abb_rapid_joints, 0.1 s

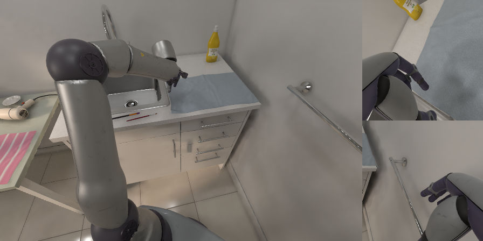R joints -37 -5 97 -43 75 49, 395 -242 1225, 0 0 -100, 98 -20 0, 106, tips 16 -12 136, 28 115 137, 6 116 138, -18 116 134. L joints 0 21 104 -67 32 48, 582 364 983, -4 21 -98, -99 -11 2, 17, tips 17 -24 136, 25 -78 138, 5 -37 98, -11 -31 88. Head 27 49. Camera 40 35 1442, 59 30 -75, 45 -89 0
T_ROB_R: MoveAbsJ [-37.1,-5.0,97.1,-43.4,74.8,48.9], vmax, fine, tool0;
T_ROB_R: g_MoveTo 105.6;
T_ROB_R: Set_thumb [16.4,-12.1,135.7];
T_ROB_R: Set_index [28.4,114.7,137.3];
T_ROB_R: Set_middle [5.5,115.6,137.8];
T_ROB_R: Set_ring [-17.6,115.8,133.9];
T_ROB_L: MoveAbsJ [0.3,21.5,104.3,-67.1,32.1,47.8], vmax, fine, tool0;
T_ROB_L: g_MoveTo 17.1;
T_ROB_L: Set_thumb [16.7,-23.6,136.3];
T_ROB_L: Set_index [24.9,-78.0,137.9];
T_ROB_L: Set_middle [5.5,-36.6,98.0];
T_ROB_L: Set_ring [-10.9,-30.6,88.0];
Set_head [26.9,48.6];

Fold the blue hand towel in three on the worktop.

T_ROB_R: MoveAbsJ [-37.1,-5.0,97.2,-43.5,74.7,49.0], vmax, fine, tool0;
T_ROB_L: MoveAbsJ [-0.8,14.9,117.9,-81.8,28.8,65.4], vmax, fine, tool0;
T_ROB_L: g_MoveTo 10.1;
T_ROB_L: Set_thumb [16.7,-23.6,137.3];
T_ROB_L: Set_index [24.9,-78.0,138.9];
T_ROB_L: Set_middle [5.5,-36.6,99.0];
T_ROB_L: Set_ring [-10.9,-30.6,89.0];
Set_head [26.7,48.6];
